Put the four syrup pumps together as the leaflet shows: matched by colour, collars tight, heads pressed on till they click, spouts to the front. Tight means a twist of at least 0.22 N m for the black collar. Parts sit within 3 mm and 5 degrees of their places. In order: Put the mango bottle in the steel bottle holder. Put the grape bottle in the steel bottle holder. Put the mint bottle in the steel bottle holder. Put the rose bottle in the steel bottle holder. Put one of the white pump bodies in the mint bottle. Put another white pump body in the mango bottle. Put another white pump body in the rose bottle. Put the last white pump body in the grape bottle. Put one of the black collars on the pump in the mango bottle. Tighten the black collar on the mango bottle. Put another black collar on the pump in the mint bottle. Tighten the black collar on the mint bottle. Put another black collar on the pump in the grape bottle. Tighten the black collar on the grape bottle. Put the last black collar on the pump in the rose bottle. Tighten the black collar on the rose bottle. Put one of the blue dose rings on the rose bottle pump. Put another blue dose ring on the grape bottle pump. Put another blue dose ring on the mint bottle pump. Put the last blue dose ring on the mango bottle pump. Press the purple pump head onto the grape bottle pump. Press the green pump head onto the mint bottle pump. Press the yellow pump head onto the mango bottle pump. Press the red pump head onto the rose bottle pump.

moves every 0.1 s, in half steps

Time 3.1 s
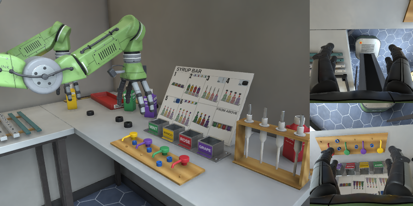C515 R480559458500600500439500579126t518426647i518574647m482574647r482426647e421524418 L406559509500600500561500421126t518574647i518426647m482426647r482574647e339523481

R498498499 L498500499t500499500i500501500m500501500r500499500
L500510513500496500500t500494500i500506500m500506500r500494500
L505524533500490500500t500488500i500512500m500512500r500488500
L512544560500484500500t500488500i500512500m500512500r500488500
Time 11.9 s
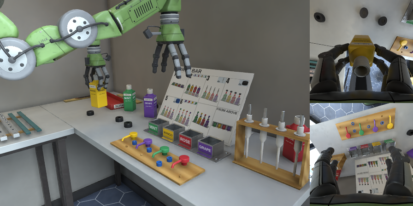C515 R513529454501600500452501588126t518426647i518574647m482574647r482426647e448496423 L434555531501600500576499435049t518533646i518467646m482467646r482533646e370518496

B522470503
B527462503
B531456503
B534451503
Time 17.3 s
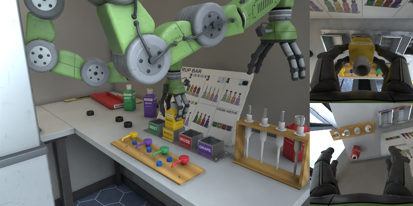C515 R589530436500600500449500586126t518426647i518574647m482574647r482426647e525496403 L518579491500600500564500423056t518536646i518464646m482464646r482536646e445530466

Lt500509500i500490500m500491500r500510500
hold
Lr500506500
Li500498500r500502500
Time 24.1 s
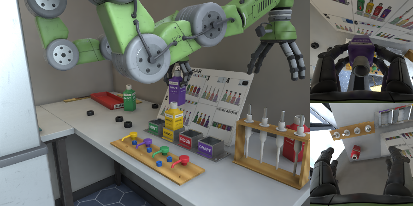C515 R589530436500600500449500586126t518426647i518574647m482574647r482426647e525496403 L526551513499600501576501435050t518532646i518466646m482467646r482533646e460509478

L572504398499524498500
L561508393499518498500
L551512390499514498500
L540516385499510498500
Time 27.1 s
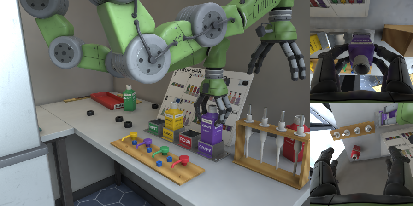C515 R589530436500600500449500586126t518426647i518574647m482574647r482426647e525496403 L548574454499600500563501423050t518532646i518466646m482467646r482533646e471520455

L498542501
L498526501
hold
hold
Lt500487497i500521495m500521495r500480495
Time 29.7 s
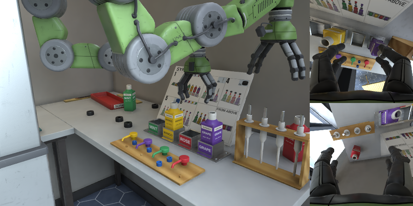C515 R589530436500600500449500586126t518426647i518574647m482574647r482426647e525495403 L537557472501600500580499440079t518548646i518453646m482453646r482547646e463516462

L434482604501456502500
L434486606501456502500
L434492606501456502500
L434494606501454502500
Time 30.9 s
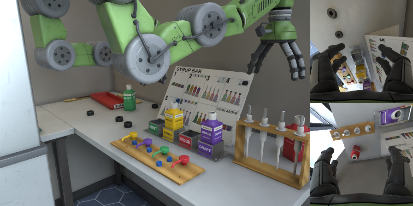C515 R589530436500600500449500586126t518426647i518574647m482574647r482426647e525496403 L495553544500600499590500543079t518548646i518453646m482453646r482547646e446516488

L437500602502454501500
L435498602502454501500
L435498602502454501500
L437500602502454501500
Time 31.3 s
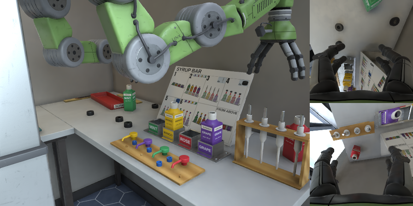C515 R589530437500600500449500586126t518426647i518574647m482574647r482426647e525496403 L481554567500600498570501571079t518548646i518453646m482453646r482547646e444514502

L437500602504454501500
L437500602504454499500
L438502598504456499500
L444506590502460499500
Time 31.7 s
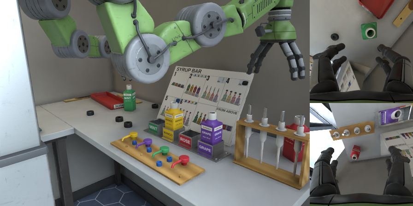C515 R589530437500600500449500586126t518426647i518574647m482574647r482426647e525496403 L468555589500600499542501591079t518548646i518453646m482453646r482547646e441511518

L457510567502468499500
L472512544504478501500
L488516519504490501500
L499516504
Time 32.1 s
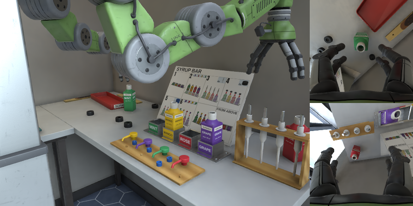C515 R589530437500600500449500586126t518426647i518574647m482574647r482426647e525496403 L462558598500600499529501596079t518548646i518453646m482453646r482547646e438507526

L501512496
L502504494
hold
hold
L499498498
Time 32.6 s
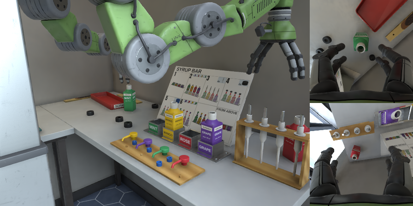C515 R589530437500600500449500586126t518426647i518574647m482574647r482426647e525496403 L463560598500600500530500596079t518548646i518453646m482453646r482547646e438508525

hold
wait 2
L502498494
L502496492
hold
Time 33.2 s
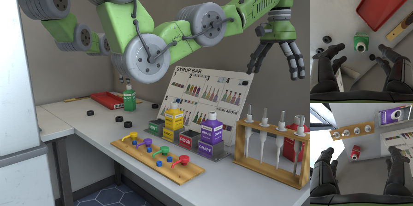C515 R589530437500600500449500586126t518426647i518574647m482574647r482426647e525496403 L463559598500600500530500596079t518548646i518453646m482453646r482547646e438508525

hold
L500522494
L500546492
L500568492
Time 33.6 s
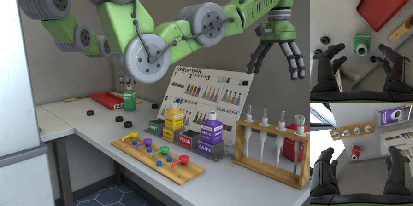C515 R589530437500600500449500586126t518426647i518574647m482574647r482426647e525496403 L463566597500600500530500596079t518548646i518453646m482453646r482547646e438511524

L500576494
L499568496
L499550496
L499526498
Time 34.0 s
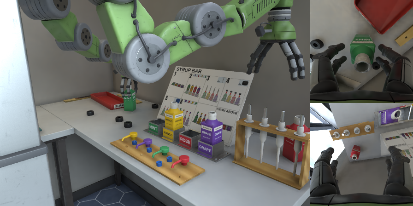C515 R589530437500600500449500586126t518426647i518574647m482574647r482426647e525496403 L463580597500600499530501596079t518548646i518453646m482453646r482547646e438515523

hold
hold
hold
Lt500493500i500506500m500506500r500494500
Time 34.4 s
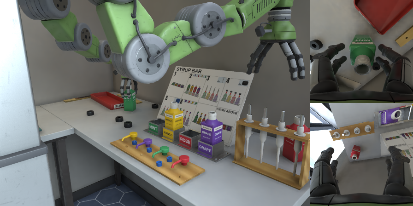C515 R589530437500600500449500586126t518426647i518574647m482574647r482426647e525496403 L463580597500600500530500596079t518548646i518453646m482453646r482547646e438515523

L499500496t500488500i500511500m500512500r500488500
Lt500487500i500512500m500513500r500487500
L499500498t500489500i500512500m500512500r500488500
Lt500493499i500511499m500510499r500490499
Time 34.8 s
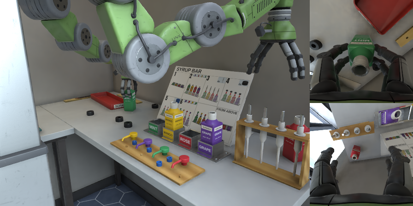C515 R589530437500600500449500586126t518426647i518574647m482574647r482426647e525496403 L463581597500600500530500596055t518535646i518464646m482465646r482535646e438515523

Lt500501500i500501500m500500501r500500501
L499484496t500490498i500515497m500515497r500485497
L503468490t500478495i500530491m500531491r500469491
L513464470500502500500t500468489i500542483m500543482r500456482
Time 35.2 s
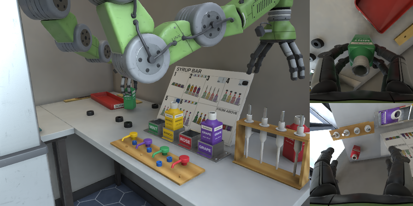C515 R589530437500600500449500586126t518426647i518574647m482574647r482426647e525496403 L464577596500600500530500595050t518533646i518467646m482467646r482533646e438515523

L522468446500506500500t500471490i500540485m500540484r500459484
L536468419500512500500t500475492i500536487m500536487r500464487
L546466399500516500500t500478493i500533489m500533489r500468489
L552468388498518499500t500480494i500530490m500530490r500470490
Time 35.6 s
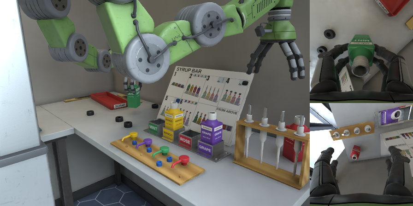C515 R589530437500600500449500586126t518426647i518574647m482574647r482426647e525495403 L472570578501600501538498592049t518532646i518467646m482467646r482533646e440524510

L552470386498522501500t500481495i500528492m500528491r500472491
L550474386498530501500t500482495i500527492m500527492r500473492
L550476386498534501500r500474492
L550478387498534501500i500526492
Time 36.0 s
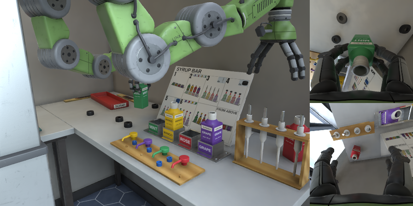C515 R589530437500600500449500586126t518426647i518574647m482574647r482426647e525495403 L483564553500600502558498582050t518533646i518467646m482467646r482533646e441528494

L550480386496532501500t500483496i500526493
L550486386496526501500
L551490384498522501500
L550492386498518501500t500482495
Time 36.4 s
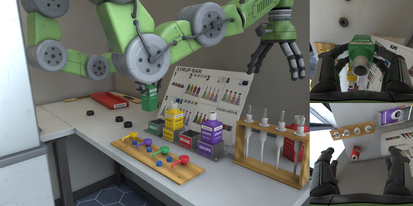C515 R589530436500600500449500586126t518426647i518574647m482574647r482426647e525495403 L493562532500600501570499571050t518533646i518467646m482467646r482533646e441527481

L549496389498514501500
L542502406498510499500
L532508428498508499500
L516512459498506499500
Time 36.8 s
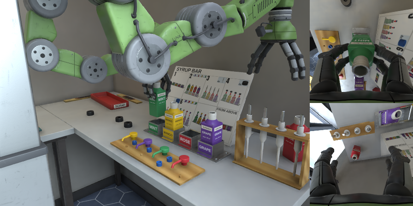C515 R589530436500600500449500586126t518426647i518574647m482574647r482426647e525496404 L502562510500600501577499564050t518533646i518467646m482467646r482533646e441528472

L505514483
L501512496
L498508499498500499500
hold
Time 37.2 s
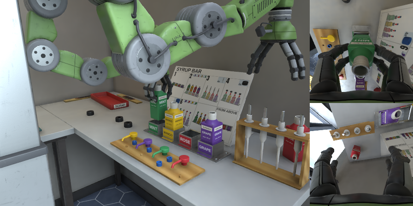C515 R589530437500600500449500586126t518426647i518574647m482574647r482426647e525496403 L503565510500600500577500564050t518533646i518467646m482467646r482533646e441530472

hold
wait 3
L498500501
hold
hold
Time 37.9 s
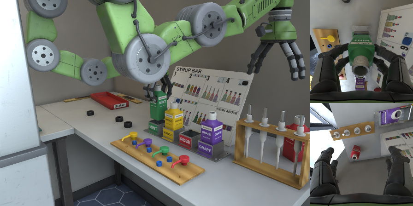C515 R589530436500600500449500586126t518426647i518574647m482574647r482426647e525496403 L503565510500600500577500564050t518533646i518467646m482467646r482533646e441530472

hold
L498512499
L498528499e500514500
L499538502e494514498
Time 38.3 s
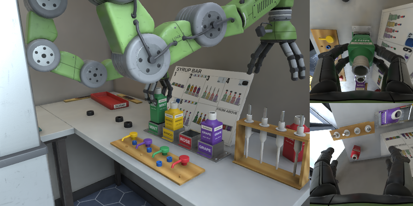C515 R589530436500600500449500586126t518426647i518574647m482574647r482426647e525496403 L503569510500600500577500564050t518533646i518467646m482467646r482533646e441532471

L498542501e495518496
L498548499
L500548500
L500528500
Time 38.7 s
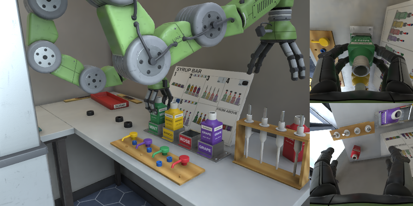C515 R589530436500600500449500586126t518426647i518574647m482574647r482426647e525496403 L503579510499600499577501564050t518533646i518467646m482467646r482533646e440537471

L498508499
hold
hold
Lt500491498i500514497m500514497r500486497
L498496501t500499500i500501500m500501500r500499500
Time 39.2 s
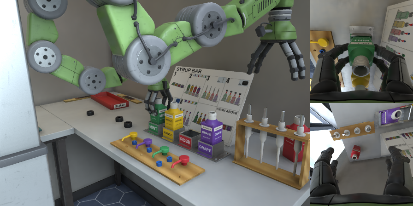C515 R589530436500600500449500586126t518426647i518574647m482574647r482426647e525496403 L503580510500600500577500564050t518533646i518466646m482466646r482533646e440537471

Lt500501500i500499500m500499500r500501500
Lt500502500i500499500m500499500r500502500
Lt500502500i500499500m500499500r500502500
Lt500503500i500498500m500498500r500502500
